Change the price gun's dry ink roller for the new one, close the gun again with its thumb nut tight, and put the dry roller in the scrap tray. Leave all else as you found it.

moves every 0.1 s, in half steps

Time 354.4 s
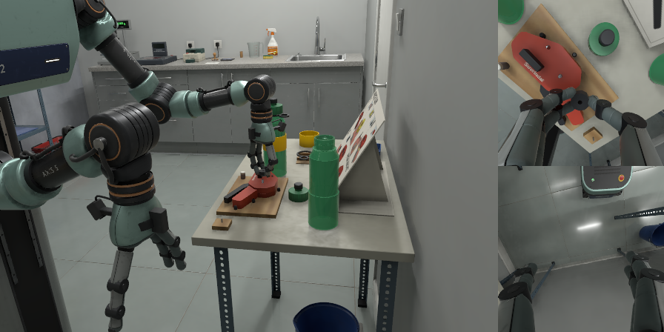C521 R458595374501600499538500592126t500425646i512574647m488574647e389561403 L507607526501600500557499418016t500518644i512485646m488484646e431561551

L492486533500466500500
L493488531500466500500
L494490529500470500500
L497494524500480500500
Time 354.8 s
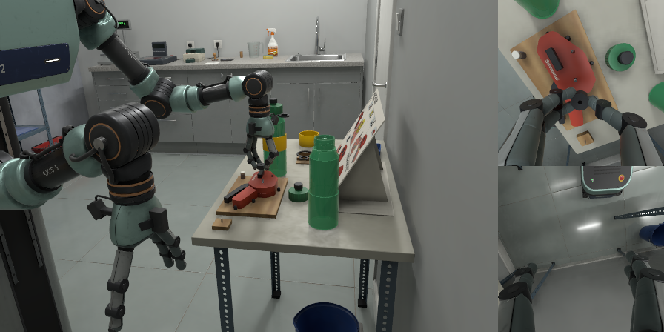C521 R458595375501600499538500592126t500425646i512574647m488574647e389561403 L506605533501600500576499435016t500518644i512485646m488484646e430558558

L501496519500488500500
L499498513
L498498508
hold
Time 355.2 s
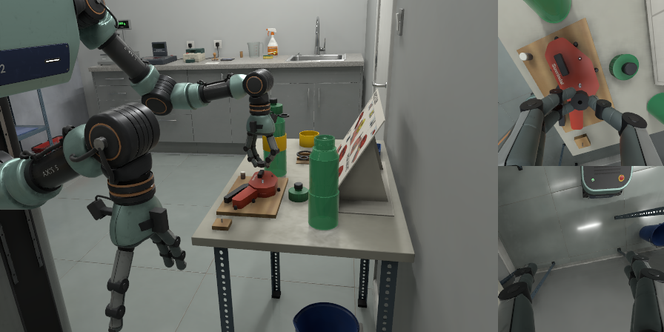C521 R458595375501600499538500592126t500425646i512574647m488574647e389561403 L506605536501600500579499439016t500518644i512485646m488484646e430557561

L497496501
hold
hold
L498504499
L497512501
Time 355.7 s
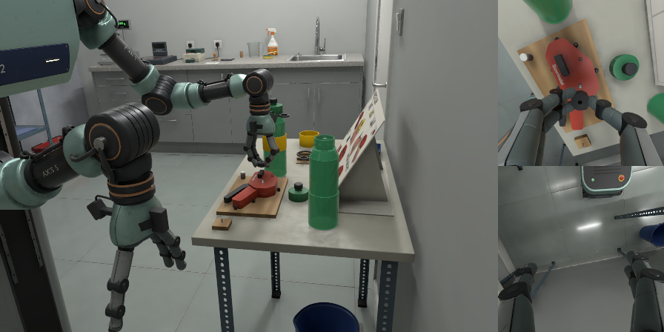C521 R458595375501600499538500592126t500425646i512574647m488574647e389561403 L506605537501600500579499439016t500518644i512485646m488484646e430557561

L497516501
L497520501
L499522502500502500500
L499522502
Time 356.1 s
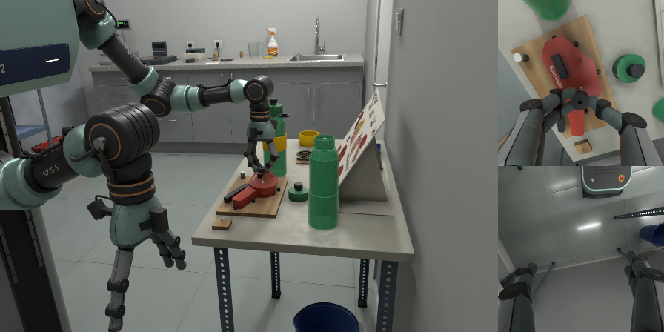C521 R458595375501600499538500592126t500425646i512574647m488574647e389561403 L506610537501600500579499438016t500518644i512485646m488484646e430558560

L500518500
L498514499
L498506499
hold
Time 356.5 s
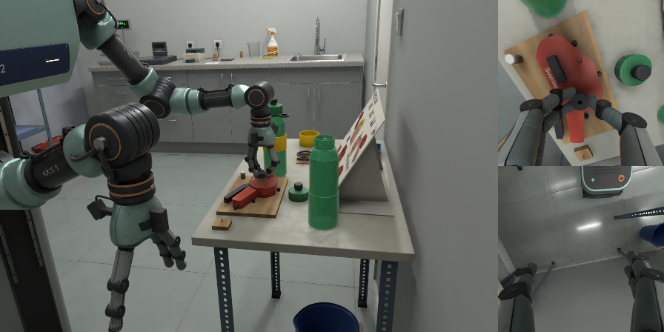C521 R458595375501600499538500592126t500425646i512574647m488574647e389561403 L506614537501600500579499438016t500518644i512485646m488484646e429559558

hold
L497498501
L497500501
hold
L497502498
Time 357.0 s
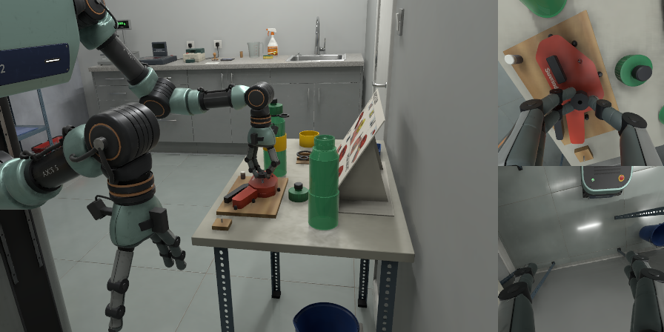C521 R458595375501600499538500592126t500425646i512574647m488574647e389561403 L506614537501600500579499438016t500518644i512485646m488484646e429559558

L496502500
L497502501
hold
L498502499
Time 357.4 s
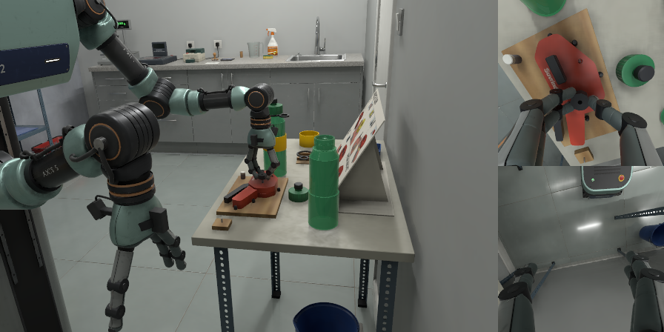C521 R458595375501600499538500592126t500425646i512574647m488574647e389561403 L506615537501600500579499438016t500518644i512485646m488484646e429559558

L498502499
L498502499
hold
L497500501
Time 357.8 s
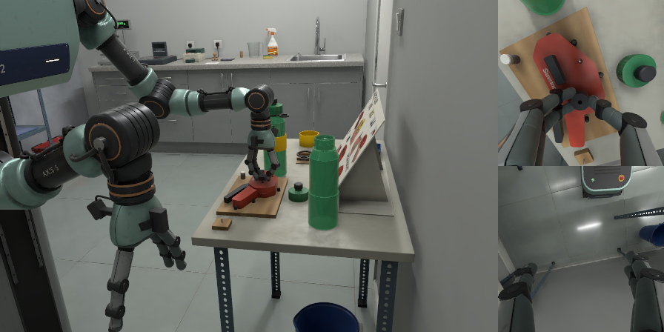C521 R458595374501600499538500592126t500425646i512574647m488574647e389561403 L506616537501600500579499438016t500518644i512485646m488484646e429559558

L497502501
L497502501
L497502501
L498502499
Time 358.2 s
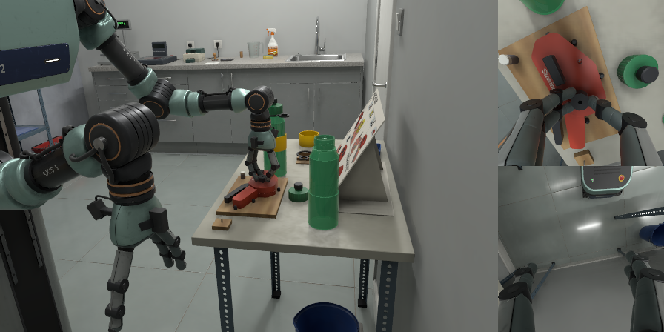C521 R458595374501600499538500592126t500425646i512574647m488574647e389561403 L506617537501600500579499438016t500518645i512485646m488484646e429559558

L498502499
L498498499
hold
hold
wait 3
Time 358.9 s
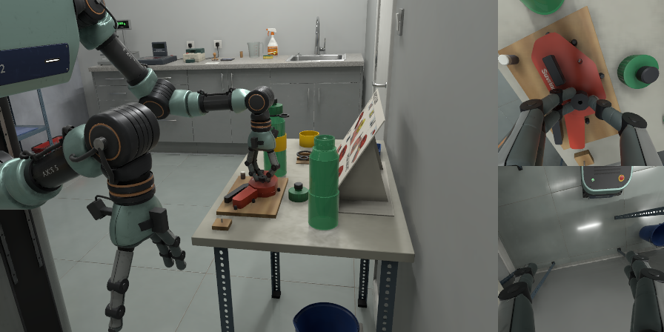C521 R458595375501600499538500592126t500425646i512574647m488574647e389561403 L506617537501600500579499438016t500518645i512485646m488484646e429559557

L498498499501520498500
L498498499500542500500
L498498499500564500500
L498498499500582500500
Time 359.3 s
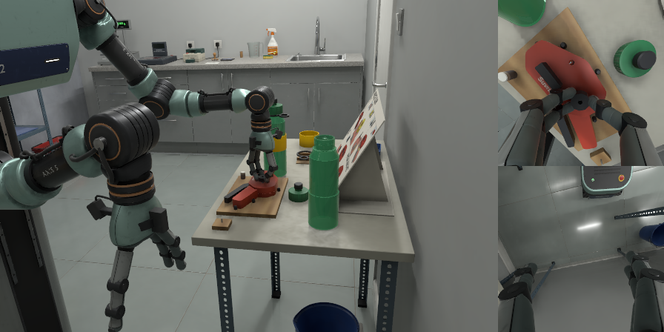C521 R458595374501600499538500592126t500425646i512574647m488574647e389561403 L507617537501600500557500418016t500518645i512485646m488484646e429560557

L498498499498590499500
L497498501498590499500
L497498501500592500500
L497498501500592500500
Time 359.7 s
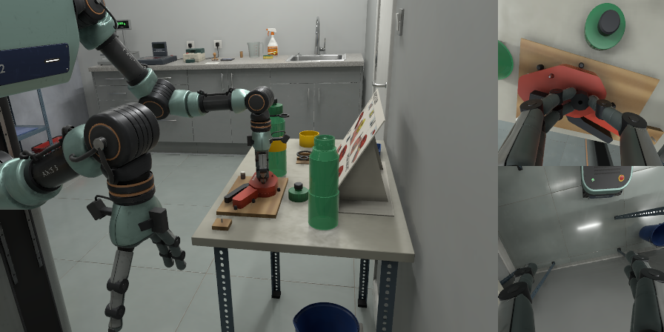C521 R458595374501600499538500592126t500425646i512574647m488574647e389561403 L507617536500600499492499400016t500518645i512485646m488485646e429560557

L497498501500590500500
L496498500500588500500
L496498500498590499500
L497498501498592499500
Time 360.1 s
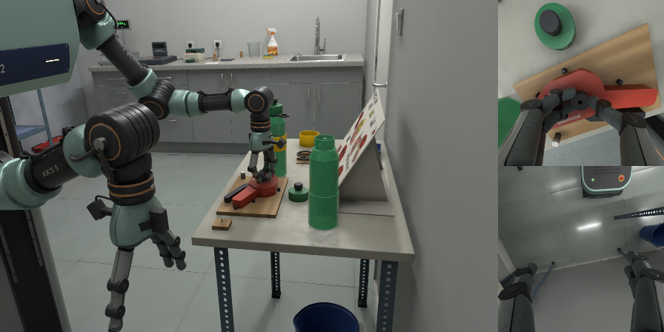C521 R458595374501600499538500592126t500425646i512574647m488574647e389561403 L507617536500600499430499429016t500518645i512485646m488485646e429560558

L496498502500590500500
L496498502500590500500
L497498501500590500500
L497498501500590500500
